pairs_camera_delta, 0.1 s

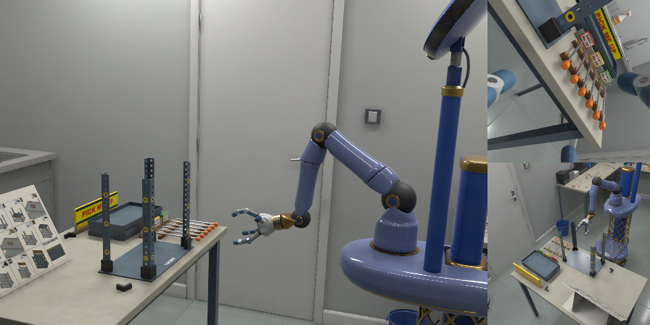R -17 261 2008, -92 21 34, 13 -63 76, 107, tips 0 -65 147, 52 30 147, -52 30 147. Base. Camera 738, 3 -98 -20

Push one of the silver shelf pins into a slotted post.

position x=-18 y=+4 z=+7 rotation rx=+0.0 ry=+0.0 rz=+0.0 grip=-17 thumb thumb_x=+0 thumb_y=+7 thumb_z=-1 index index_x=-10 index_y=-6 index_z=+0 middle middle_x=+10 middle_y=-6 middle_z=+0
